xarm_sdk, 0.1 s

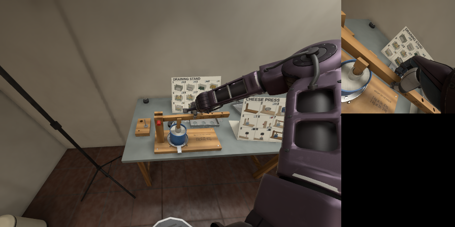R 543 -268 246, 4 -8 -100, 98 -21 6, 14, tips 13 25 105, 20 50 105, 6 52 105, -9 36 47, -18 35 43. Base. Head -15 42. Camera 132 -24 675, 72 -19 -67, -26 -97 0
arm.set_servo_cartesian([542.8, -267.8, 246.4, 176.7, 4.0, 77.5])
arm.set_gripper_position(144)
arm.move_thumb(13.3, 24.7, 104.9)
arm.move_index(20.1, 50.2, 105.5)
arm.move_middle(5.8, 51.6, 105.0)
arm.move_ring(-8.5, 35.7, 47.2)
arm.move_little(-18.3, 35.1, 42.9)
base.move(0.0, 0.0, 0.0)
head.move(-15.0, 42.0)

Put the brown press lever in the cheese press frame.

arm.set_servo_cartesian([543.9, -264.9, 246.7, 176.7, 4.0, 77.5])
arm.set_gripper_position(0)
arm.move_thumb(15.2, 35.9, 101.9)
arm.move_index(19.2, 43.0, 103.4)
arm.move_middle(5.6, 48.7, 103.7)
arm.move_ring(-8.9, 35.3, 46.9)
arm.move_little(-18.0, 35.1, 42.8)
